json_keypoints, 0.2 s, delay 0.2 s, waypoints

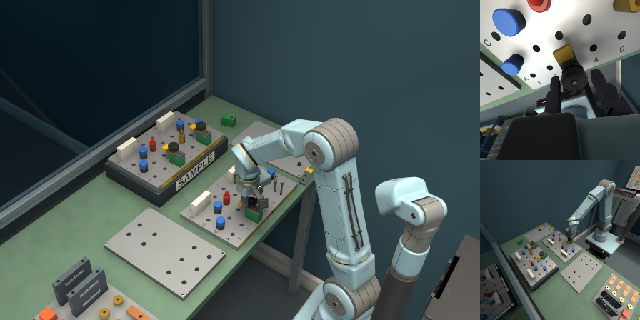R 456 -103 947, 0 -1 -100, -25 -97 1, 44. Base. Camera -135 823 2070, 42 -63 -66, -81 -58 4
{"arm": {"points": [456.4, -102.1, 1066.6, 464.0, -72.1, 946.4, 448.2, -133.6, 946.8]}, "base": [0.0, 0.0, 0.000]}

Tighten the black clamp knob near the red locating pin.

{"arm": {"points": [438.9, -105.3, 1066.6, 421.0, -79.1, 946.6, 455.9, -132.2, 946.6]}}
